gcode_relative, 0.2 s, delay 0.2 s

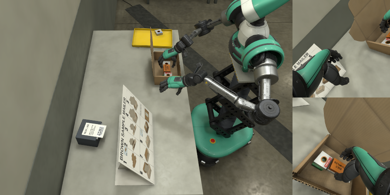R 483 -40 71, 1 0 -100, 100 -1 1, 58, tips 15 12 124, 21 85 125, 4 85 126, -13 86 122, -29 85 109. L 489 262 175, 18 -7 -98, -92 34 -19, 69, tips 14 -5 124, 21 -89 125, 4 -89 125, -12 -90 122, -28 -91 108. Base. Camera 618 1160 1208, 0 -63 -77, -100 0 0

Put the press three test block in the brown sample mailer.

T1 G91 G1 X2.3 Y-48.2 Z13.4 A0.2 B0.3 C2.1 S64.6
T1 M100 (thumb) -0.1 -2.5 -0.1
T1 M100 (index) 0.0 2.6 0.0
T1 M100 (middle) 0.0 2.4 0.0
T1 M100 (ring) 0.0 3.0 0.0
T1 M100 (little) 0.4 1.5 0.0
T2 G91 G1 X0.0 Y0.0 Z0.0 A0.0 B0.0 C0.0 S69.7
